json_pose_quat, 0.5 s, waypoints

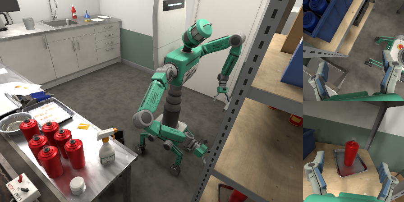R 531 -477 735, 97 -14 -18, -15 -99 0, 116. L 383 175 758, 30 -44 -85, -82 -57 0, 116. Base. Camera 525 -1277 1622, -42 71 -57, 83 55 7
{"right": {"position": [0.531, -0.477, 0.735], "rotation": [0.046, 0.766, -0.058, 0.639], "gripper": 0.116}, "left": {"position": [0.383, 0.175, 0.758], "rotation": [0.128, 0.853, -0.443, 0.245], "gripper": 0.116}, "base": [0.000, 0.000, 0.000]}

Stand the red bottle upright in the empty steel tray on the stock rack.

{"right": {"position": [0.531, -0.477, 0.733], "rotation": [0.046, 0.764, -0.057, 0.641]}, "left": {"rotation": [0.131, 0.849, -0.446, 0.249]}, "base": [0.000, 0.000, 0.001]}
